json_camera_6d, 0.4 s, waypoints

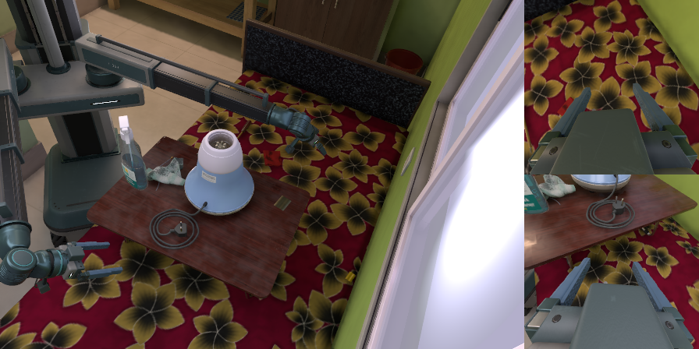R -419 231 1064, 57 9 82, 58 66 -48, 80. L 208 -111 1502, 35 24 91, 68 60 -42, 80. Camera 1245, 10 -65 -75
{"right": {"position": [-0.419, 0.231, 1.064], "rotation": [0.583, -0.745, -0.323, 0.577, 0.660, -0.481], "gripper": 0.080}, "left": {"position": [0.208, -0.111, 1.502], "rotation": [0.641, -0.766, -0.048, 0.683, 0.598, -0.419], "gripper": 0.080}}

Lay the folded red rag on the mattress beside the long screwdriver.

{"done": true}
